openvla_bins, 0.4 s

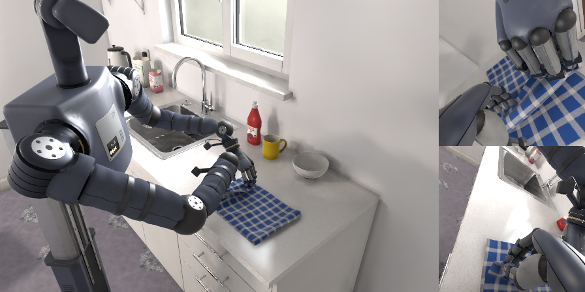R -6 171 1265, 3 85 52, -23 -50 83, 0, tips 16 42 122, 21 57 124, 5 58 124, -12 54 122, -27 56 109. L 83 147 1360, 5 87 50, -63 -36 69, 59, tips 15 -9 124, 21 -84 125, 4 -84 125, -13 -84 122, -28 -86 109. Camera 1789, -3 -85 -52

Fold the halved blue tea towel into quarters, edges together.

127 130 130 128 128 128 1 128 128 128 128 128 128 128 128 128 128 128 128 128 128 128 130 124 128 129 127 129 137 128 123 128 128 134 128 128 134 128 128 134 128 128 132 128
